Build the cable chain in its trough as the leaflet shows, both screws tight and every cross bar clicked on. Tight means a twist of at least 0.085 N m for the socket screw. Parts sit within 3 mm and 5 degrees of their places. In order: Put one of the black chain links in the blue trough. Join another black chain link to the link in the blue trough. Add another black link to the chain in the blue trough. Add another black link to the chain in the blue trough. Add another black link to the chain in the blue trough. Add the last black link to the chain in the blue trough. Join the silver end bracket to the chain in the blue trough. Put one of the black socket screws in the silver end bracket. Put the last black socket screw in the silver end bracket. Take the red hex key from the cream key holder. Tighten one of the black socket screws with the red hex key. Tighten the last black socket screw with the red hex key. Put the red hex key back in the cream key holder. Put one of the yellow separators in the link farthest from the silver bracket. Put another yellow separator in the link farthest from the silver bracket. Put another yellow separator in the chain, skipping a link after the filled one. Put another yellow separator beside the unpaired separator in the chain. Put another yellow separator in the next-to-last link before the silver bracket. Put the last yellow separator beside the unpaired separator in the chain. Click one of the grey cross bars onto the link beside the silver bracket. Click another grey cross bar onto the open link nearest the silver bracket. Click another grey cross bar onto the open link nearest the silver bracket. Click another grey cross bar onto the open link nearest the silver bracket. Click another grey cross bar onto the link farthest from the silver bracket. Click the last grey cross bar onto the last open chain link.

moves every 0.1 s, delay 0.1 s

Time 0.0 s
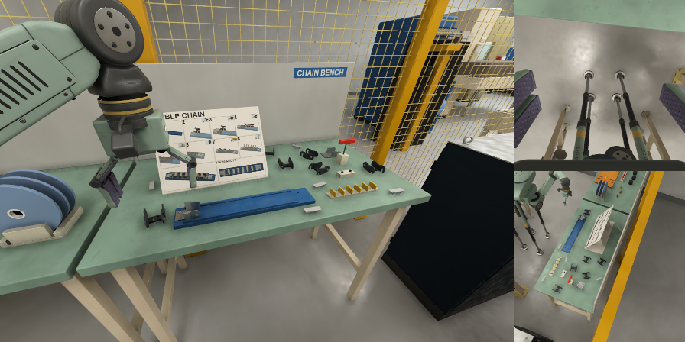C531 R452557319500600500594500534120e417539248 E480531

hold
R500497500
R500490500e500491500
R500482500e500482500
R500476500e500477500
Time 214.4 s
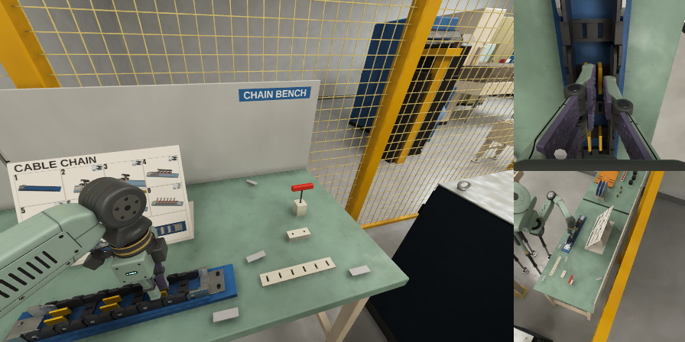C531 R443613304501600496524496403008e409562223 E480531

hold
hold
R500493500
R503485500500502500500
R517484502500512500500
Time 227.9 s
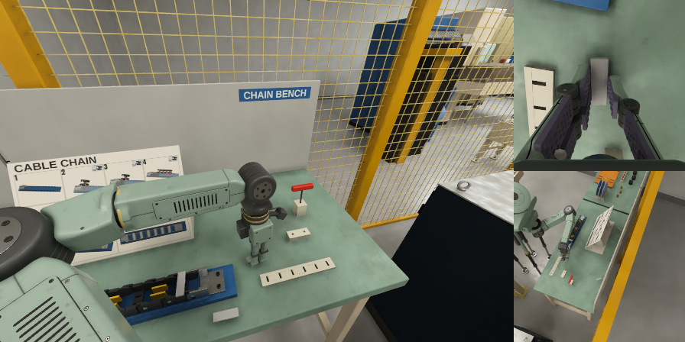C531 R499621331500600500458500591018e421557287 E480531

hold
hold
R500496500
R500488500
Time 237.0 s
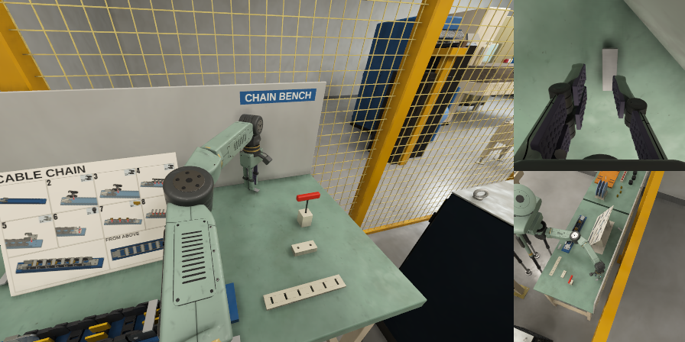C531 R495615410500600499555501583028e465563325 E480531

R501507504501499500500
hold
hold
hold
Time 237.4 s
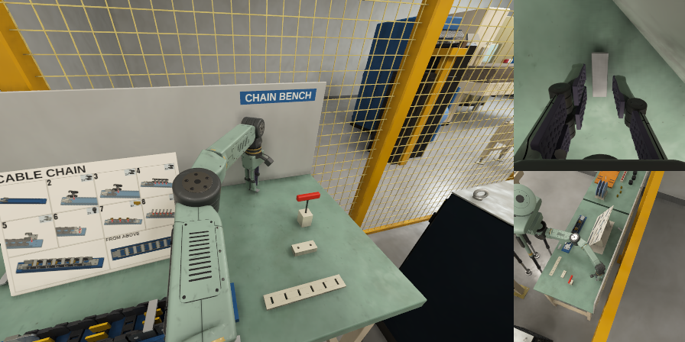C531 R496617412500600500554500584028e468565327 E480531

R498501502
R497502502
R499503501
R500504501
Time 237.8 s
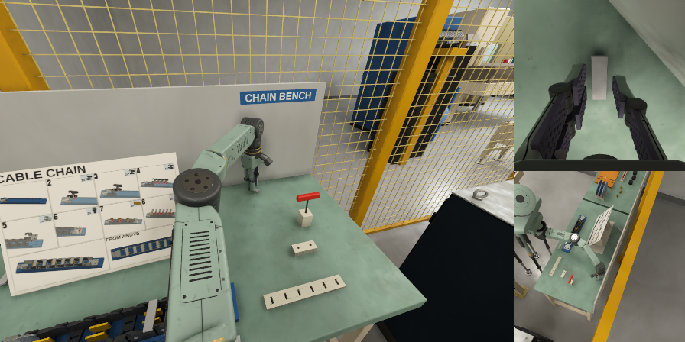C531 R495617413500600500554500584028e468566327 E480531

R500506500
R500507500
R500506500
R500504500
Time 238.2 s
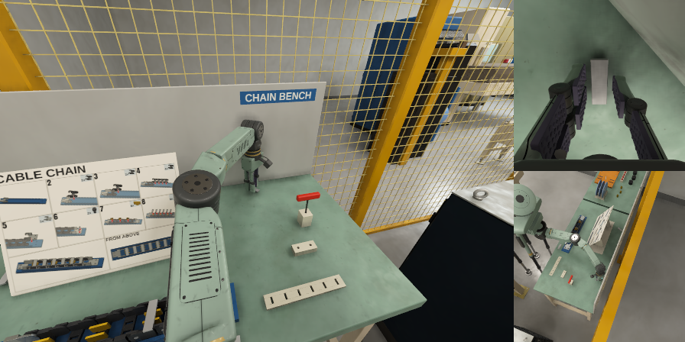C531 R495620413500600500554500584028e468567327 E480531

hold
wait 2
R500500500500500500480
hold
hold
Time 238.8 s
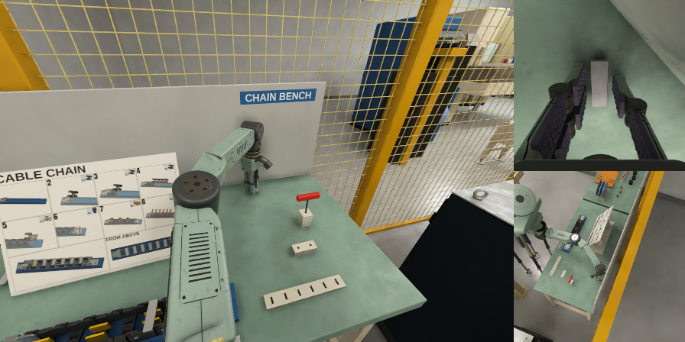C531 R495621413500600500554500584028e468567327 E480531

hold
hold
hold
R500496500
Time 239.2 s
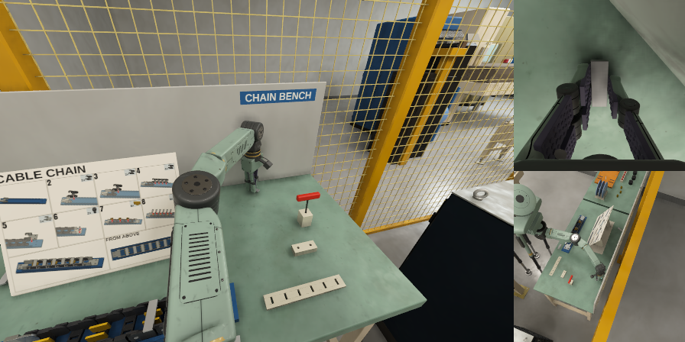C531 R495621413500600500554500584018e468567327 E480531

R500488500
R497483492500501500500
R489483478500504500500
R480485462500507500500
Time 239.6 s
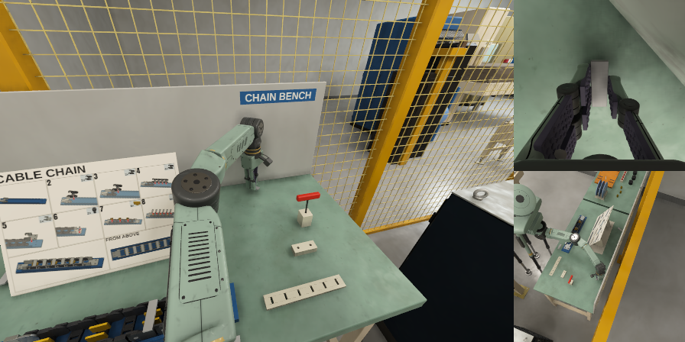C531 R495617411500600500555500584017e466565326 E480531

R474486450499509499500
R472486444499509499500
R471485443499510500500
R471485444498510500500
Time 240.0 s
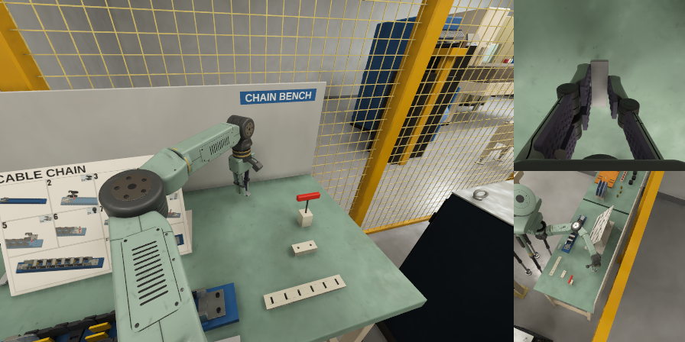C531 R485610392500600502564499577017e442558311 E480531

R470486443498510500500
R470487442498510500500
R470488442498510500500
R471491442498510500500e471495445
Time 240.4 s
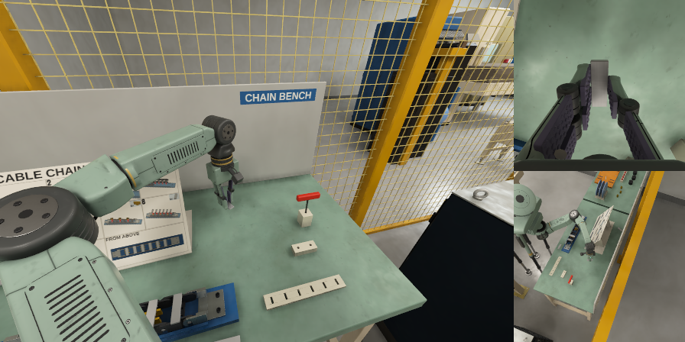C531 R471604364499600501576500565017e421553285 E480531

R472494442499510500500
R472497441499510500500
R470499440498511499500
R469501441498511499500
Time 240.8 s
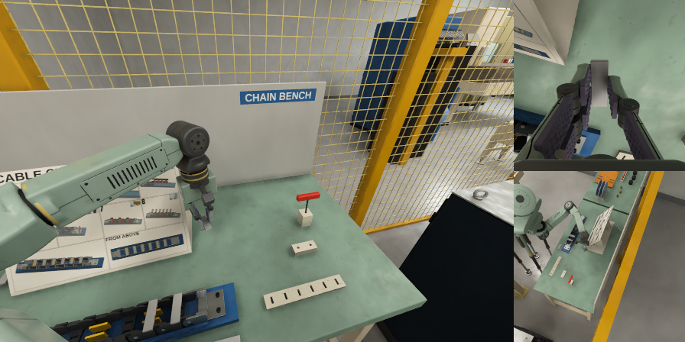C531 R460601342499600502584500555017e413553266 E480531

R469503442499510500500
R469504443499510500500e494514433
R469504443499510500500e504504429
R472505446499510500500e509507435
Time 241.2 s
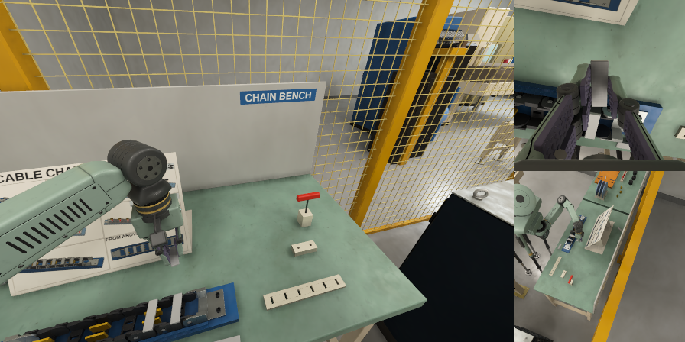C531 R447602317500600501591499541017e407560237 E480531

R474505449499509500500e514507438
R478506457499507500500e517503447
R483507465499506500500e515506459
R489509477499504500500
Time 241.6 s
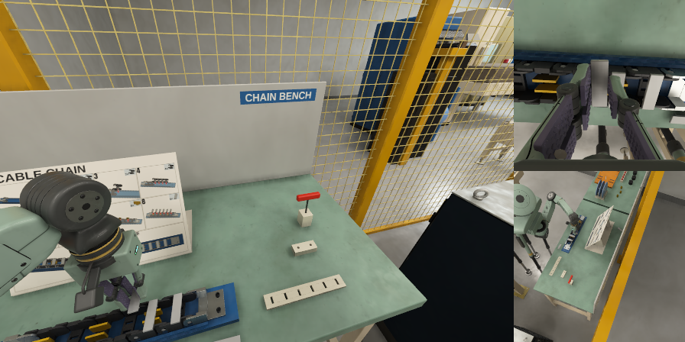C531 R436605295500600501596500529017e413562209 E480531

R494511490499502500500
R499509498
hold
R500501500
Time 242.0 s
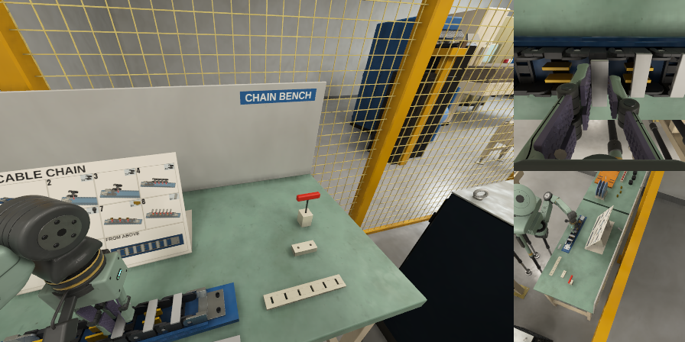C531 R433608289500600500597500525017e415566203 E480531

hold
hold
R498500501
R497500502
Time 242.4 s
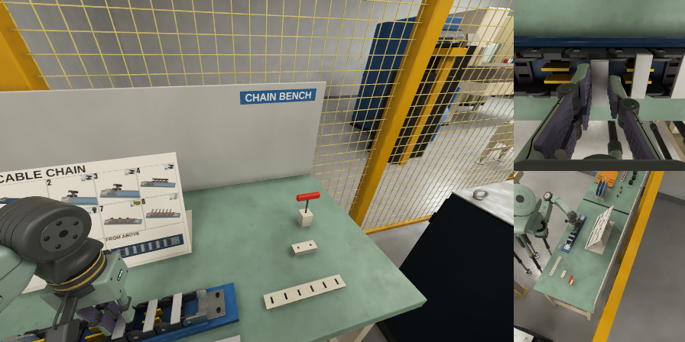C531 R433609289500600500597500525017e415566203 E480531

R498501501
R500502500
R500503500
R500505500
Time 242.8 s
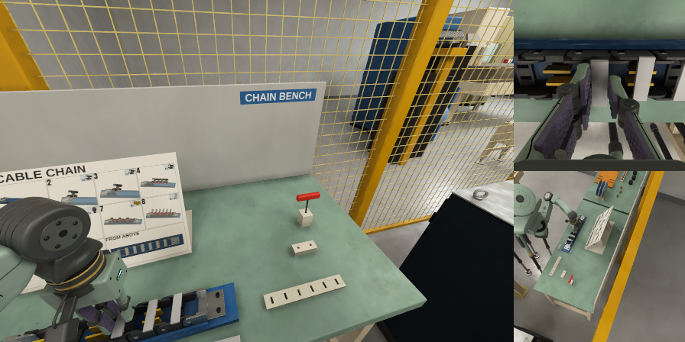C531 R432609290500600500597500525017e415566203 E480531

R500506500
R500506500
R500507500
R500508500
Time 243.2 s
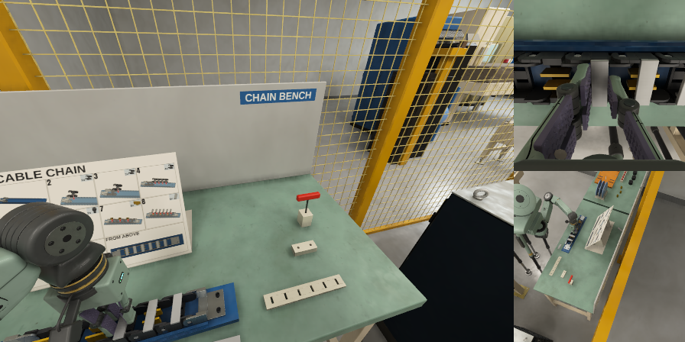C531 R432612290500600500597500525017e415568203 E480531

R500509500
R500509500
hold
R500508500
R500505500
R500501500
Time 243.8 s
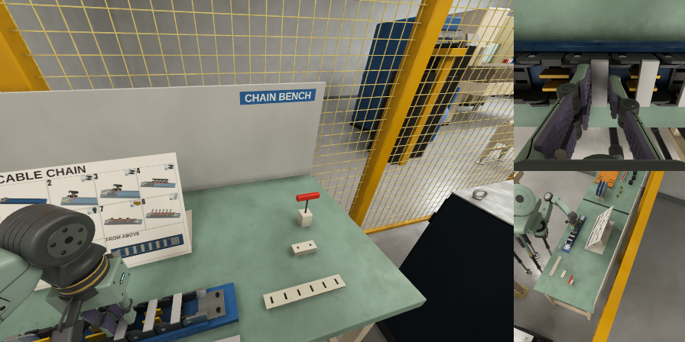C531 R432612290500600500597500525017e414568203 E480531

R500499500
R500497500
hold
hold
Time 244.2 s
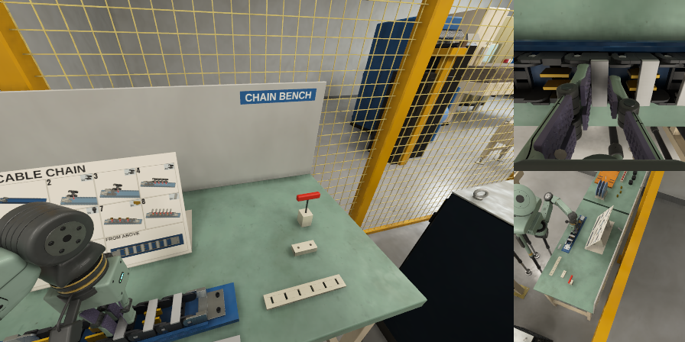C531 R433611290500600500597500525017e414568203 E480531

hold
R500501500
R500502500500500500510
R500501500500500500505
hold
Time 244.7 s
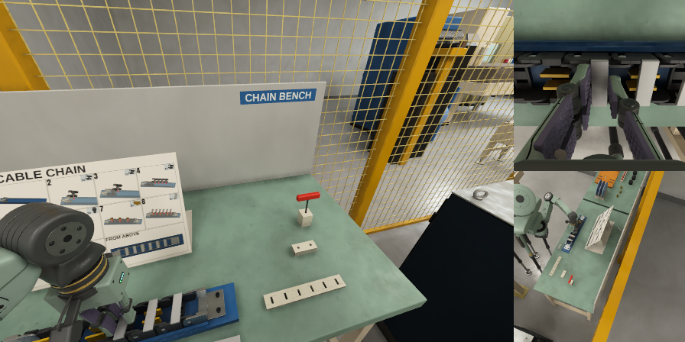C531 R432612290500600500597500525018e414568203 E480531

hold
hold
hold
E508502
E531506
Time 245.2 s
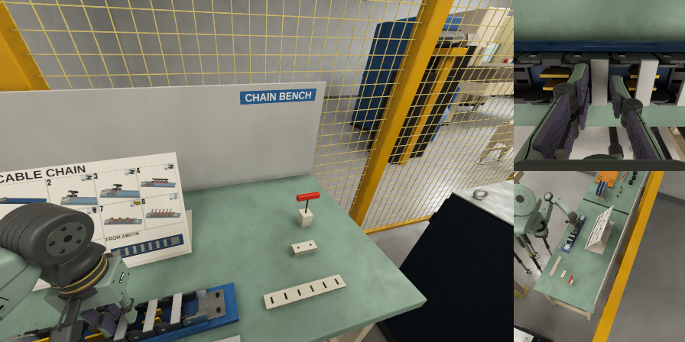C531 R433612290500600500597500525022e414568203 E480531

E565512
E597518
E619523
E624524
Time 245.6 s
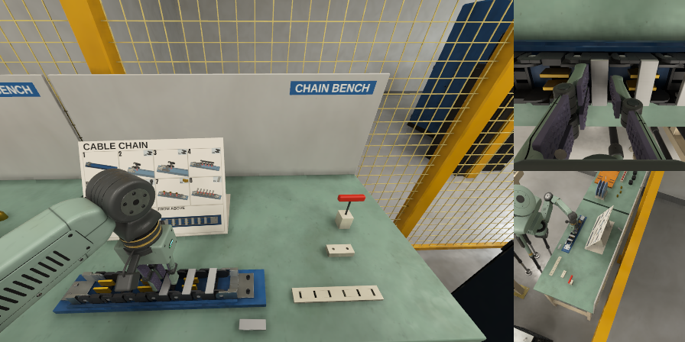C535 R453610307500600500600500497022e411567228 E496534

E611521
E584516
hold
hold
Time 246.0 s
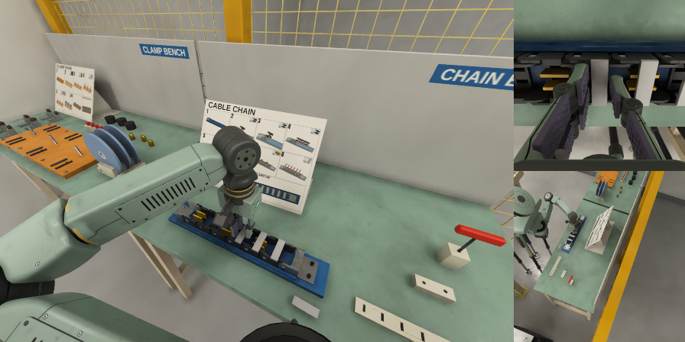C540 R494608320500600500588500453022e421565268 E522539

hold
hold
hold
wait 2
R500491500
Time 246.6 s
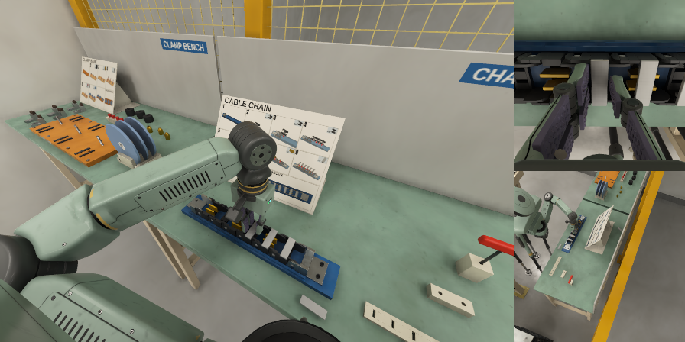C540 R498608320500600500586500449022e423564271 E525540

R500483500
R500482500
R500485500e502490499
R500492500e501493499
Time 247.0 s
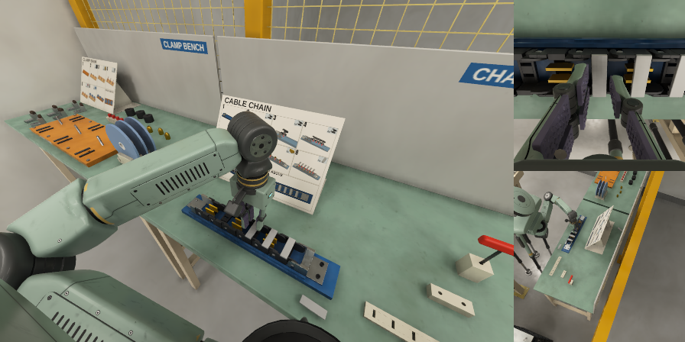C540 R498603320500600500586500449022e424562272 E525540

hold
hold
hold
hold
B500503500
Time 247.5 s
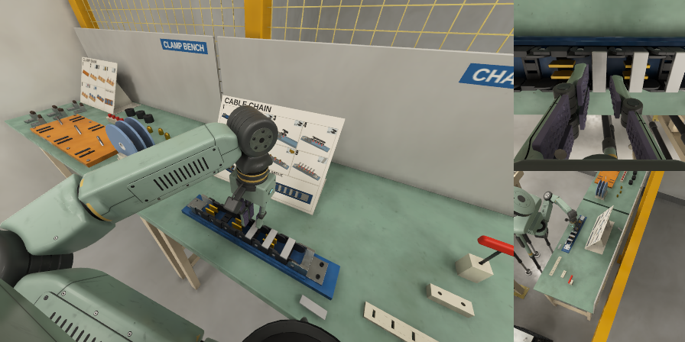C540 R498601320500600500586500449022e424560271 E525540

B499507500
B499512500
B499517500
B499523500
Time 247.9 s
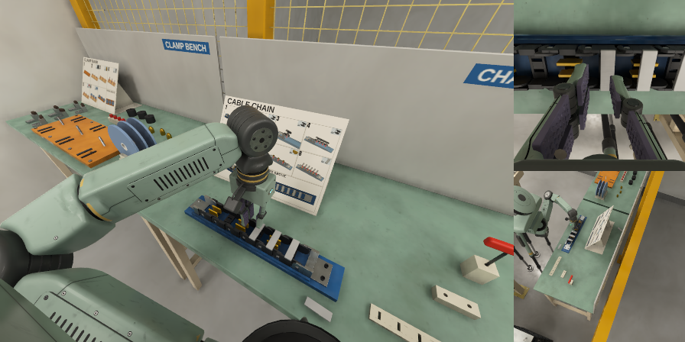C540 R498601320500600500586500449022e425560271 E525540

B498527500
B498530500
B497534500
B497537501
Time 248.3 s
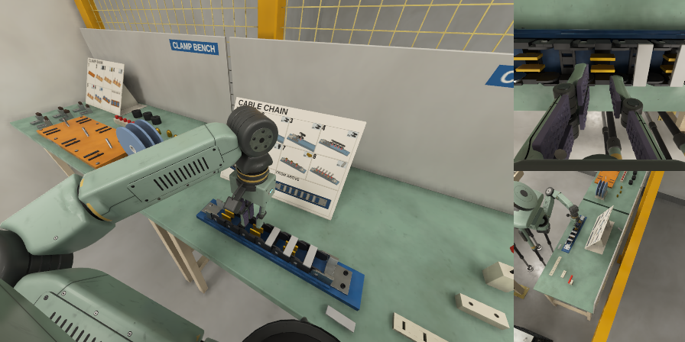C540 R498601320500600500586500449022e426560271 E525540

B497539501
B498541500
B498542500
B497543500
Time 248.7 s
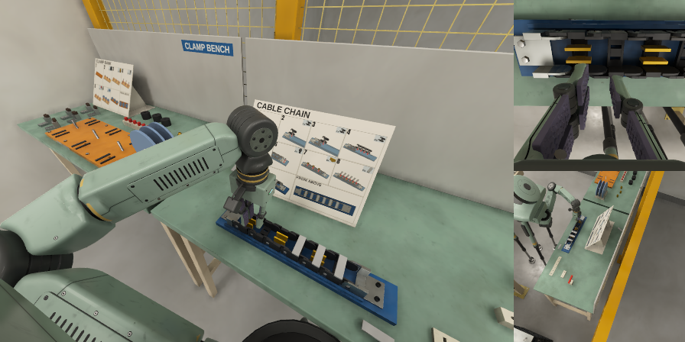C540 R498601320500600500586500449022e426560270 E525540

B497542500
B497542500
B497541501
B497539501
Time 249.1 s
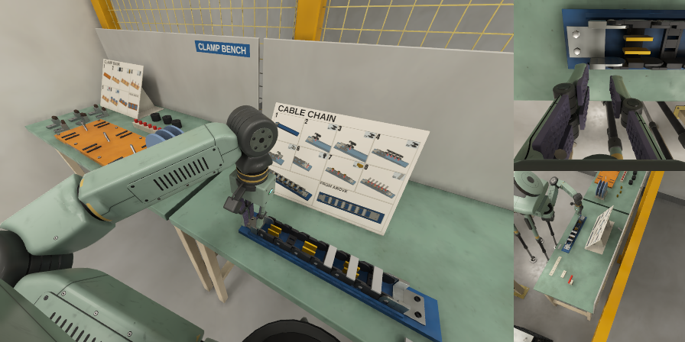C540 R498601320500600500586500449022e424560271 E525540

B498537500
B498534500
B498529500
B498525500
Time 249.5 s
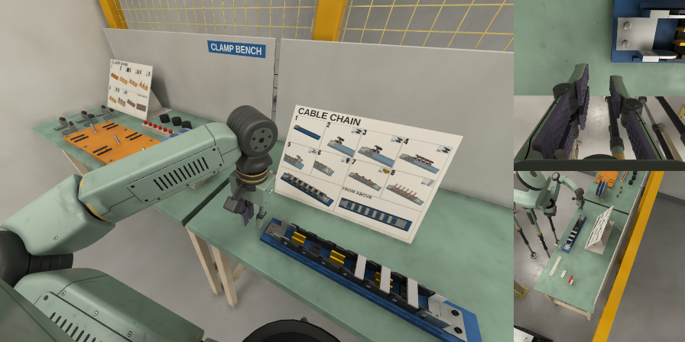C540 R498601320500600500586500449022e426560270 E525540

B499521500
B499517500
B499512500
B499507500
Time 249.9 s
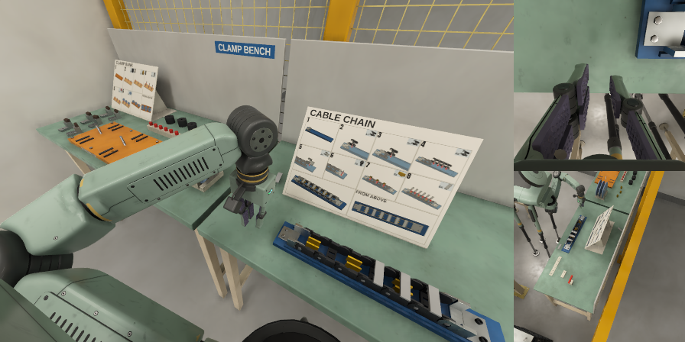C540 R498601320500600500586500449022e424560271 E525540

hold
hold
R510497493500496500500
R521494486500491500500
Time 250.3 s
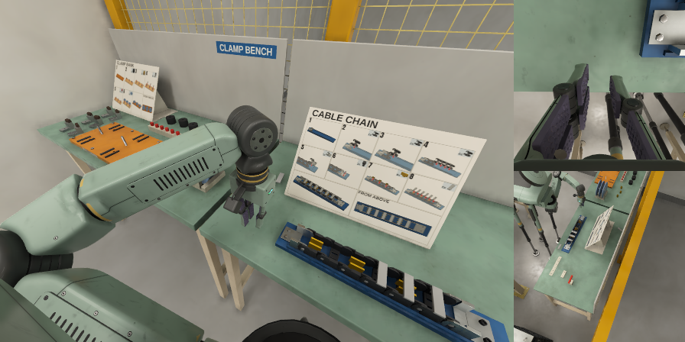C540 R498601319500600500586500450022e424560271 E525540

R535493476500485500500
R547495469500480500503e518463513
R552496466500479500500e524468525
R553495464499478499500e529481538
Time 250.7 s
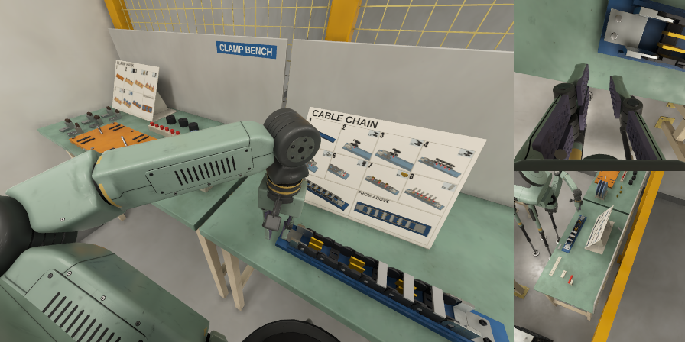C540 R515598308499600501596501472024e429550276 E525540

R553496464499478499500e534493551
R554496463500477499500e545497559
R555498464500477499500e555498561
R553501465499478499500e564498556
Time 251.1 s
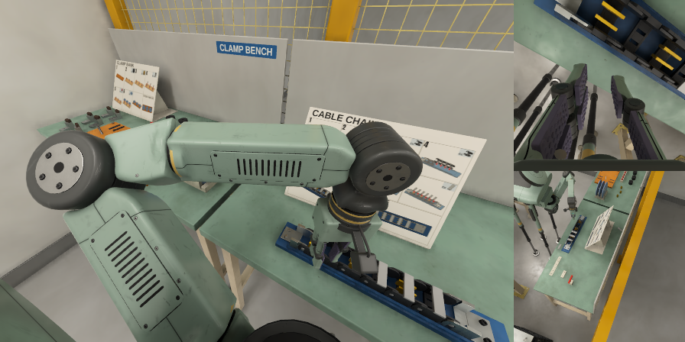C540 R538596293499600501600501505025e445543296 E525540

R554505464499478499503e574500552
R553508465499478499500e579504544
R554512464499477499500e587509538
R554514464499478499500e590515530
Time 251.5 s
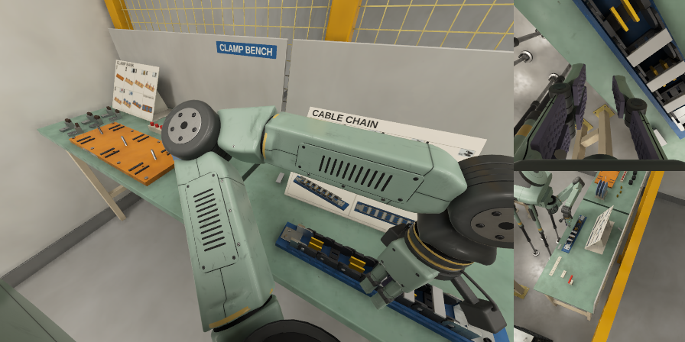C540 R561599278499600500593501538028e477542318 E525540

R553515464500478499500e591521520
R552516464500478499500e586521509
R551516465500479498500e577513497
R549515467500480498500e568508489
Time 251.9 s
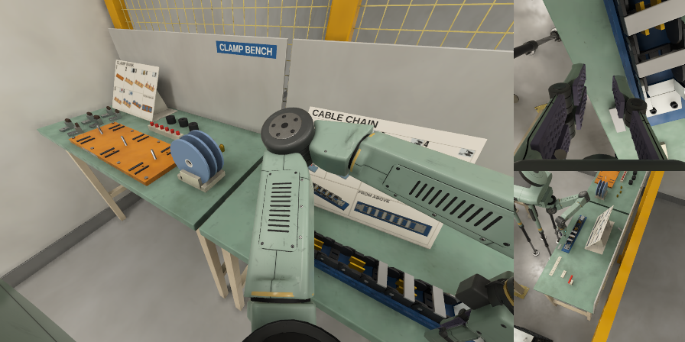C540 R583605262499600500576501566028e516548326 E525540

R543514471500482499500e558511487
R535513477500485499500e544509487
R523512485499490499500e526504491
R512511493e512503496
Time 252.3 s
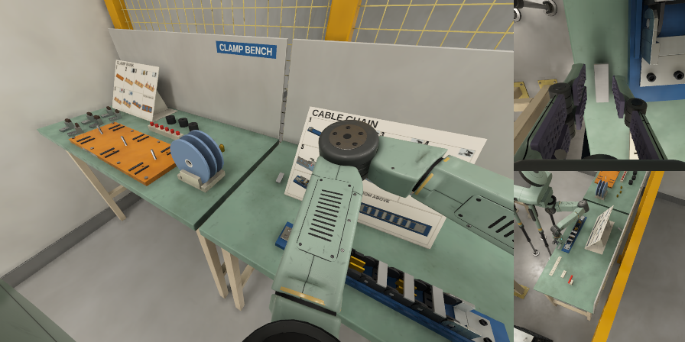C540 R600611251499600501557500582028e541552321 E525540

R505508498500499499500
hold
hold
hold
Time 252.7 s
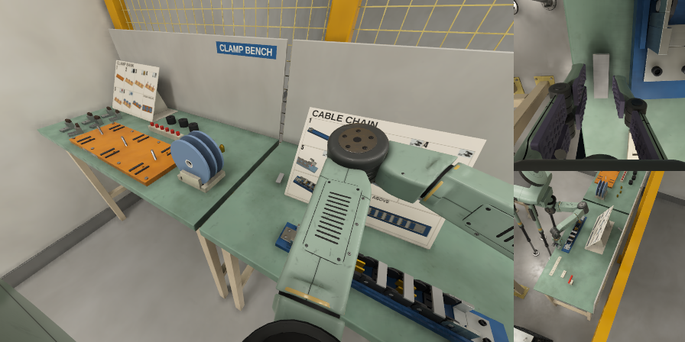C540 R602614250500600500556500583028e545553320 E525540

R500502501500499499500
R501505502
R500507502
R500507501
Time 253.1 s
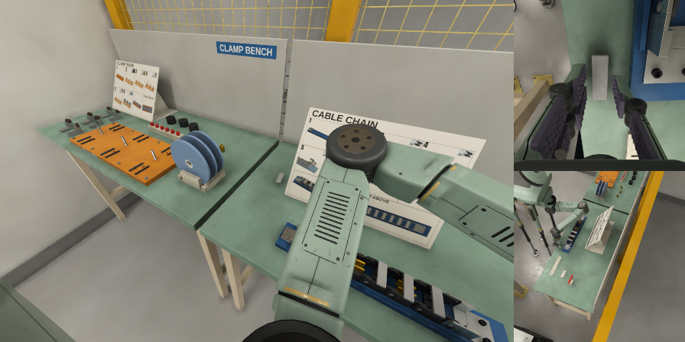C540 R602616250500600500555499584028e544553320 E525540

R500505500
R500503500
hold
hold
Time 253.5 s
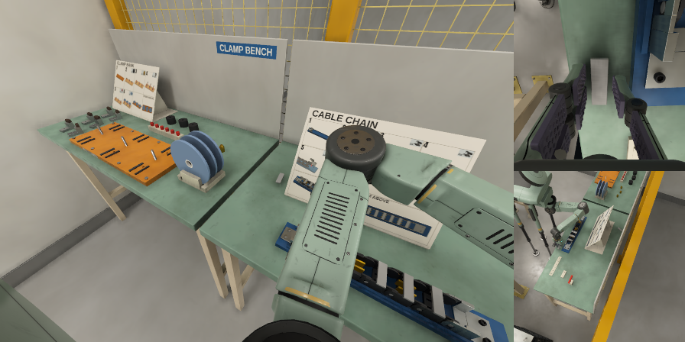C540 R602617250501600500555499584028e545554320 E525540

hold
R501500500499500500480
hold
R500500500500500500500
hold
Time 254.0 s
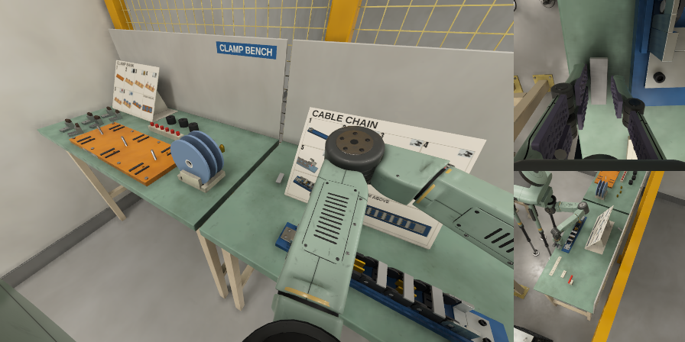C540 R602617250501600500555500584018e544554321 E525540

hold
hold
hold
hold
